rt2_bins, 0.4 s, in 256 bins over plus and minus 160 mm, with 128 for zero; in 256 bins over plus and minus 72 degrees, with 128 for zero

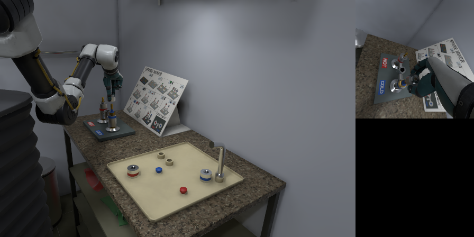R 558 -198 189, 0 0 -100, 98 21 0, 33, tips 15 22 125, 24 69 125, 6 70 126, -10 43 56, -22 42 51. Base. Camera -497 -602 512, 93 8 -36, 11 -99 5

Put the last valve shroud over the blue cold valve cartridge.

0 129 127 121 127 127 127 209 128 128 128 128 128 128 128 128 128 128 128 128 128 128 128 128 128 128
